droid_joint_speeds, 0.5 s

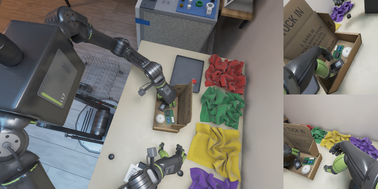R joints 40 46 -42 105 60 -54 53, 529 -131 953, -2 61 -79, 100 3 -1, 51, tips 16 14 125, 21 79 125, 4 80 125, -12 80 122, -27 82 110. L joints 28 24 -36 107 30 -76 14, 488 93 858, 1 -2 -100, -88 48 -2, 35, tips 15 -21 124, 23 -71 124, 6 -72 124, -10 -43 56, -22 -42 51. Torso joints 443. Base. Camera 423 -176 1615, -8 36 -93, 98 18 -1

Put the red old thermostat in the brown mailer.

[0.00, 0.00, 0.00, 0.00, 0.00, 0.00, 0.00, 0.47, 0.000, 0.000, 0.000, 0.000, 0.000, 0.000, 0.000, 0.000, 0.000, 0.000, 0.000, 0.000, 0.000, 0.000, 0.000, -0.21, 0.44, 0.33, 0.52, 0.38, -0.16, -0.02, 0.60, 0.000, 0.000, 0.000, 0.000, -0.003, 0.001, 0.000, -0.003, 0.002, 0.000, 0.006, 0.013, 0.001, 0.003, 0.010, 0.000, 0.000, 0.000, 0.000]
